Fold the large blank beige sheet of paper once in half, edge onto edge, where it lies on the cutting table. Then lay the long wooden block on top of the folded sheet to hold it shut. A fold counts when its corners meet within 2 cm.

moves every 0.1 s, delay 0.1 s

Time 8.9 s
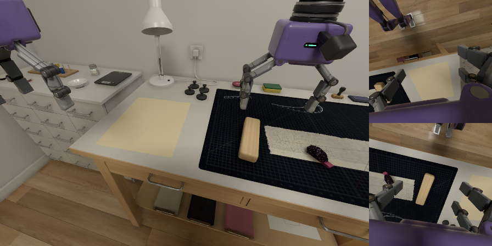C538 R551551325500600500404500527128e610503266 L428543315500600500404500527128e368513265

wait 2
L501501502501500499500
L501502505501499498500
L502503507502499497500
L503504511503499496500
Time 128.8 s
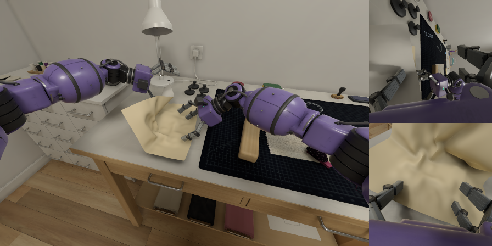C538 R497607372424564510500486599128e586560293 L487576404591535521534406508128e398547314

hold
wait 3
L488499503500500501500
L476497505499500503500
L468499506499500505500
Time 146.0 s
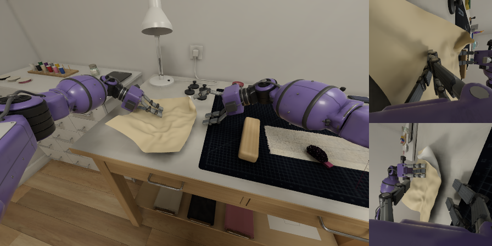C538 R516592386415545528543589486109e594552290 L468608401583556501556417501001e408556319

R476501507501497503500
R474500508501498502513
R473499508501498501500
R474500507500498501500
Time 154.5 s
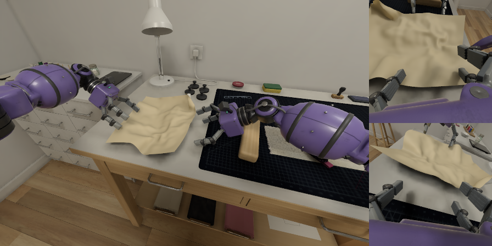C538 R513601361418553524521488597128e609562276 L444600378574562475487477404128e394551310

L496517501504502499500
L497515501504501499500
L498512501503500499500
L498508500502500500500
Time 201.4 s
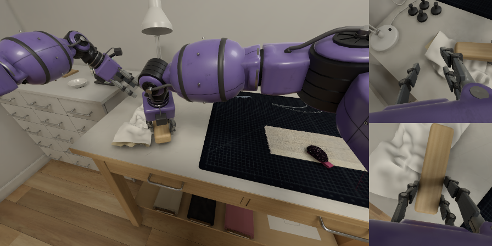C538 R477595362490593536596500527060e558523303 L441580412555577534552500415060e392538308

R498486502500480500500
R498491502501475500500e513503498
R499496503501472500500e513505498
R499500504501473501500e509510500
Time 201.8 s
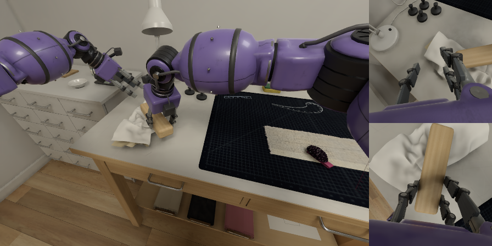C538 R476591363478593529580500560060e562524303 L441580412555577534552500415060e392538308

R499505503501477501500e506513501
R498509503501484500500
R499514502501491500500
R499515501501496501500
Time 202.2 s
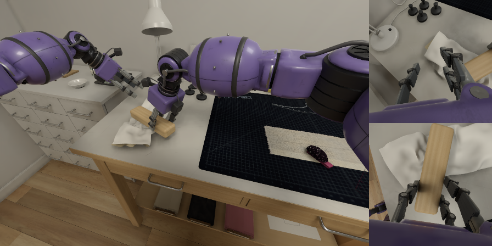C538 R475595364471593523562500578060e563530303 L441580412555577534552500415060e392538308

R500514500501498501500
R501509499
hold
hold
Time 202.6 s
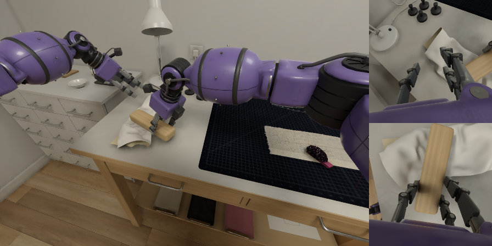C538 R475599364469592524561500579060e564532303 L441580412555577534552500415060e392538309

R500502500
hold
hold
hold
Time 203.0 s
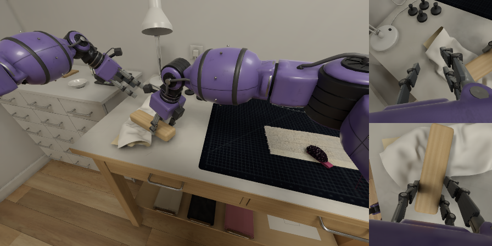C538 R475599364469592524561500579060e564532303 L441580412555577534552500415060e392538309

L502502502492489495490
L505503503484478490481
L506504504481475488500
L506504504481475488472
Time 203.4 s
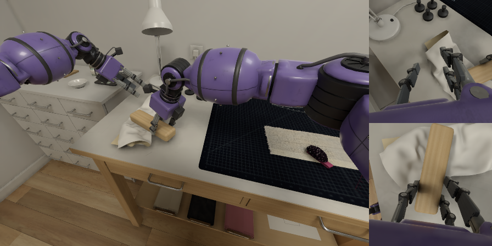C538 R475599364469592524561500579060e564532303 L443581413555577533571478433060e393538310

L506503504481475488500e506498506
L506503504481475488471e505497503
L505503504481474488500
L505503504481474488491
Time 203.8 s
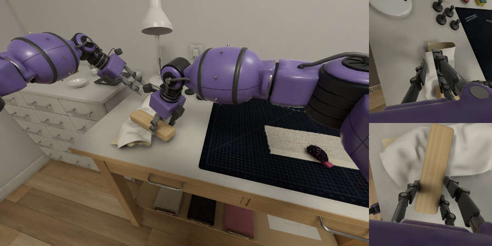C538 R475599364469592524561500579060e564532303 L446582415557576532582450473022e396537312

L505504504481475488500
L506503504481475488492
L507504504481475488500
L505503503483476489500
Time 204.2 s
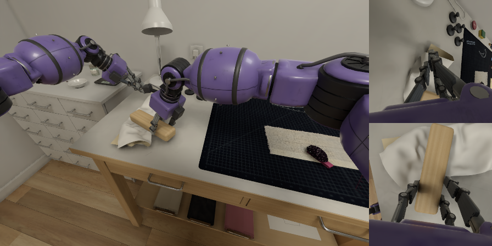C538 R475599364469592524561500579060e564532303 L448584416558575532573435521003e398538313

L503502502489485493500
hold
hold
hold
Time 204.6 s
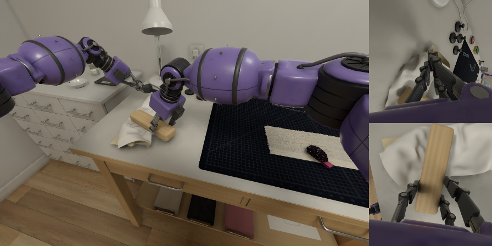C538 R475599364469592524561500579060e564532303 L449584417558575533565433537003e398538314

L503510501
L506519502
L507522503
L506519503
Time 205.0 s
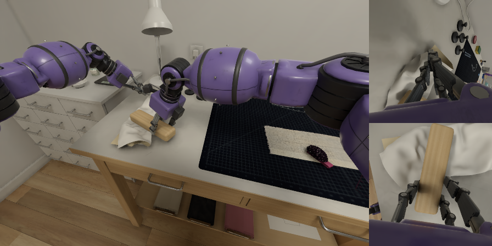C538 R475599364469592524561500579060e564532303 L451590417558575532565433536003e399541315

L505517501
L505514501
L506510501
L507508500
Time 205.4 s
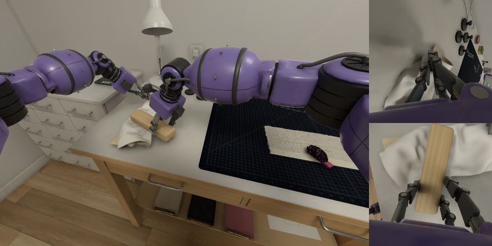C538 R475599364469592524561500579060e564532303 L453596418558574533565433536003e401543316

L508505500
L510503500
L512501500
L512501500500501500500
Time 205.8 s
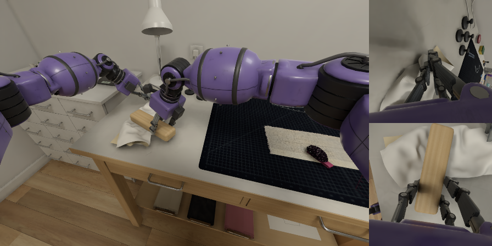C538 R475599364469592524561500579060e564532303 L457597418558574533565433536003e402544316

L512501501
L511501501500501500500
L507500500
L502500500
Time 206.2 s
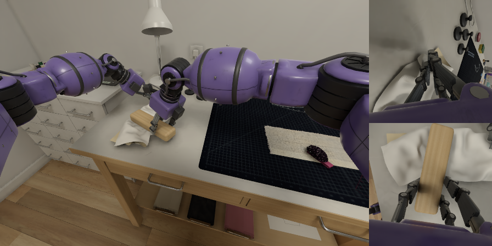C538 R475599364469592524561500579060e564532303 L462598418559574532566433535003e404544317

hold
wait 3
L499501500
L493501500
L486501500
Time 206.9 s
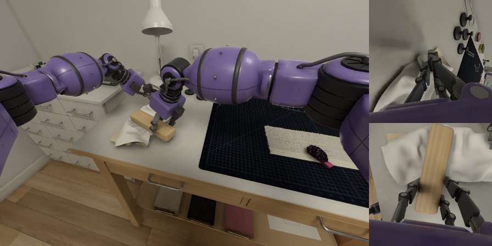C538 R475599364469592523561500579060e564532303 L461598418559574532565433535003e403544317

L483500500500499500500
L483499500
L484498500
L485498500500499500500
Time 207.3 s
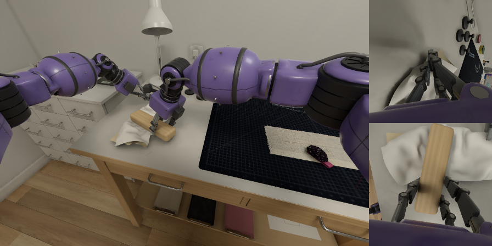C538 R475599364469592523561500579060e564532303 L453597418558574532565433536003e401544316

L488494500
L491490499
L493485499
L493485499502502500510
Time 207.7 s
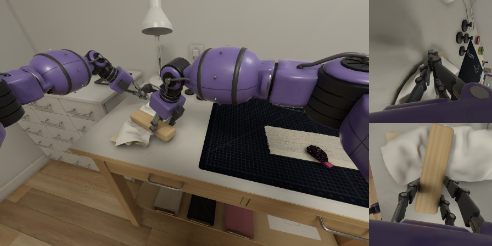C538 R475599364469592523561500579060e564532303 L449593418558574533565433537003e399542314

L486489496510510498500
L477495493519518496520
L473498491522521495500
L475499491520519495500
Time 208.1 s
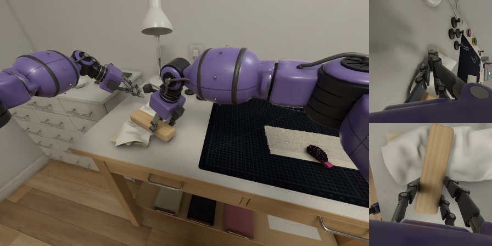C538 R475599364470592523561500579060e564532303 L441590415569564535566425506014e393545309

L486500494513512496500
hold
L500500500
hold
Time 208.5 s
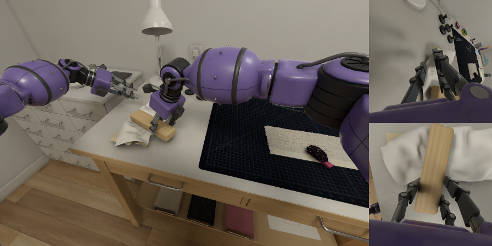C538 R475599364470592523561500579060e564532303 L437590413575557534563423490023e391548308

hold
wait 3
L501500501
hold
hold
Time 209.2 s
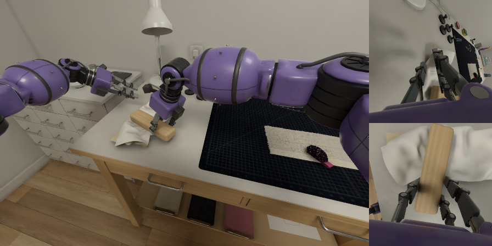C538 R475599364470592523561500579060e564532303 L437590414575557534563423490023e392548308

hold
L492503492502503498508
L484506483503506496516e490503491
L481507478502505494500
L485507479499503494500
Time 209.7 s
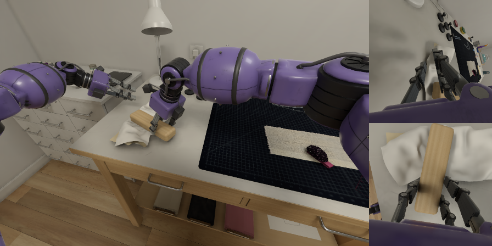C538 R475599364469592523561500579060e564532303 L433591409579553532560421485023e388549305

L492505486
L499502495499501499500
hold
hold
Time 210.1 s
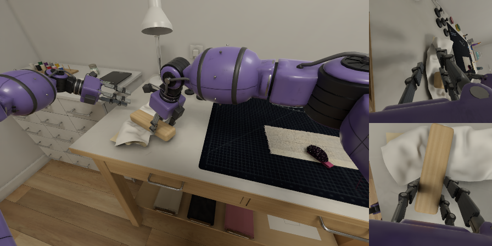C538 R475598364470592523561500579060e564532303 L430593404581550529556418485039e386550302

hold
hold
R500490499500501499500
R502480498500503499500
R508474495500506500500 L499500500
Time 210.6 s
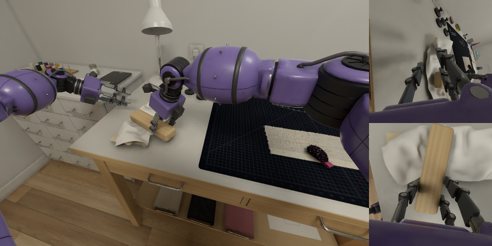C538 R475596364471593523562500578060e564529303 L430593404581550529556418485039e386550302

R517476490500510501500
R529480484501515501500
R539485479500518501500e537480485
R547491476500520501500e540482481
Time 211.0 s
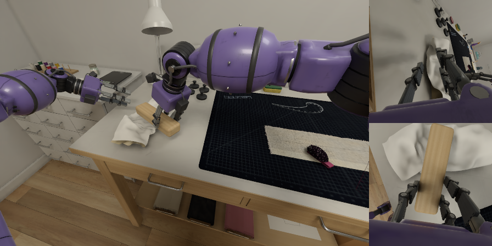C538 R485588358476593529576499566060e575521298 L430593404581550529556418485039e386550303

R551495475500521500500e540483478
R554501474499522500500e541490476
R556501474499522500500e542493473
R557501475499522500500e539492471
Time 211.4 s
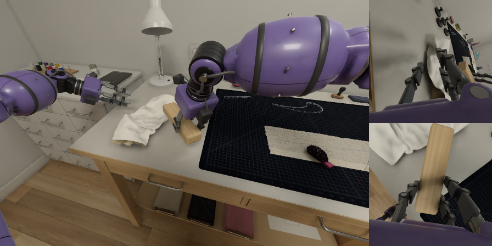C538 R507586347486592535593500538060e593516288 L430593404581550529556418485039e386550303

R557502474500522500500e537493469
R556502474500522500500e536495467
R557502475500522500500e534496465
R557503475499522500500e532499464
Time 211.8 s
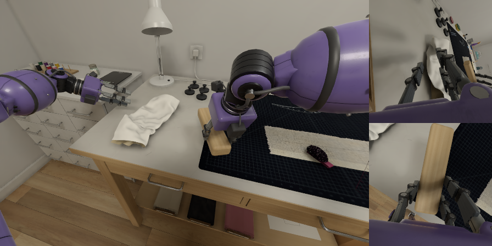C538 R532587336498592538600500505060e609514273 L430593404581550529556418485039e386550303

R553502476499520500500e527499465
R533501484500512499500
R512500494500504499500
hold
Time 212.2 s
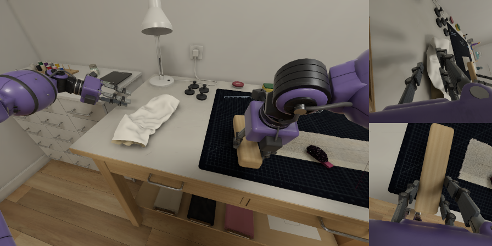C538 R549588328506593537598501482060e616514263 L429593404581550529556418485039e386550303

R499499502
R500499501501500500500 L501501498500500500506
L503504491
L505508485500500500512
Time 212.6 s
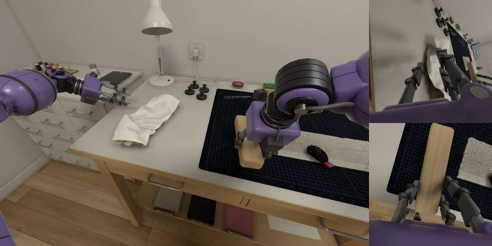C538 R549588328506593537598500482060e616514263 L430593403581550529556418485039e385550301

L506510482
L508510482500500500503
L509508484
L510506487
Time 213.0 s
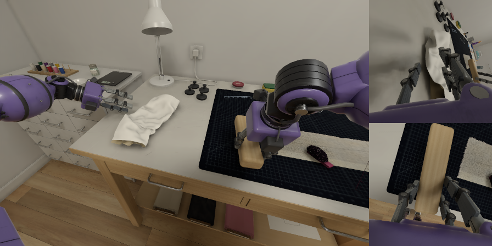C538 R549588328506593537598500482060e617514263 L433598396581551529556419485055e379547295

L511503490
L512501493
L513501494
L513501495
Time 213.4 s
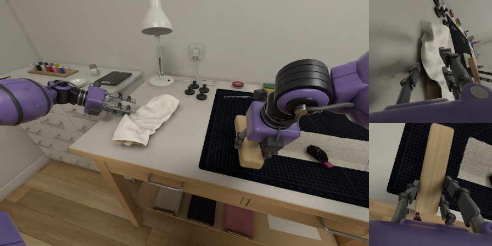C538 R549588328506593537598500482060e617514263 L438599392581550529556419485055e377546293

L513501495
L512501495
L508500496
hold
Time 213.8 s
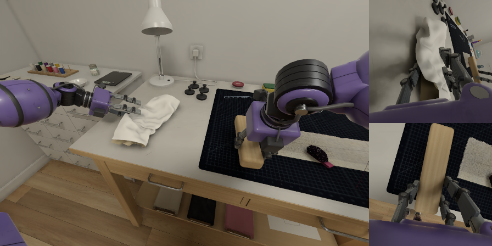C538 R549588328506593537598500482060e617514263 L444600390581550529556419485055e377545292

hold
hold
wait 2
L499500500
hold
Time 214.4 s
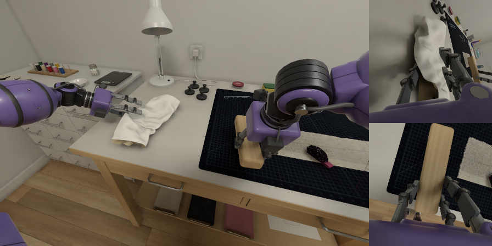C538 R549588328506593537598500482060e617514263 L444599390581550529556419485055e377545292

hold
hold
L498497500500500500481
L496493500500500500466
L497489500
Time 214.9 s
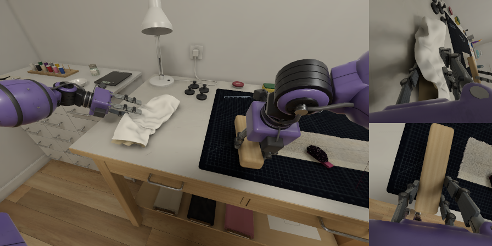C538 R549588328506593537598500482060e617514263 L443598390581550529556418485054e377544292

L499487500500501500460
L501484499500501501468
L503481498500501503483
L506479497501500506500
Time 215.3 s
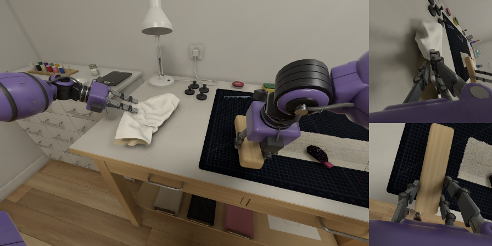C538 R549588328506593537598500482060e617514263 L443591389581552528557420484006e376540291

L509479496501499509497
L511479495502499513500
L512480495503499515507
L508488497502499510500
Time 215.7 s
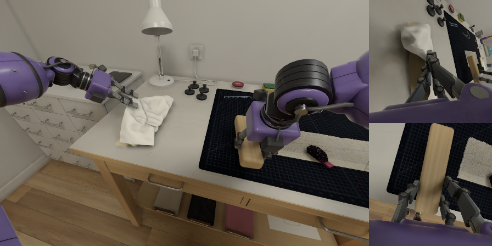C538 R549588328506593537598500482060e616514264 L448582388570565531571432483000e376531290

hold
R499499500 L499501500
hold
hold
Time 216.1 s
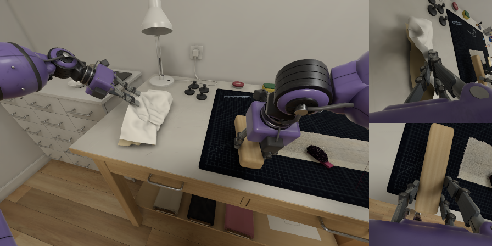C538 R549588328506593537598500482060e617514263 L448581387568566532573434483005e376530289

L501500499500500500497
hold
hold
L499500500500500500509
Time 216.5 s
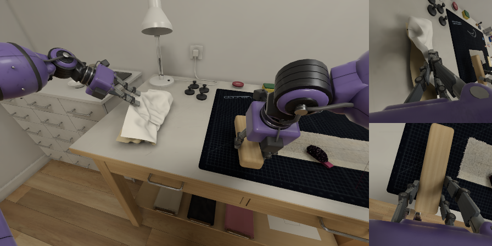C538 R549588328506593537598500482060e617514264 L448582387568567532573434483004e376530289

hold
hold
hold
hold
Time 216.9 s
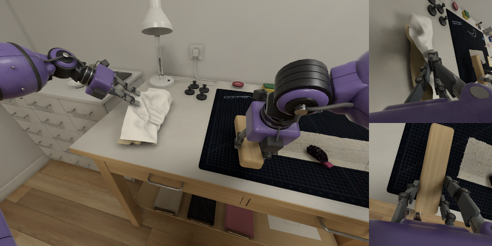C538 R549588328506593537598500482060e616514264 L448582387567567532573434483004e376530289

hold
hold
hold
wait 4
L509492496501500509500
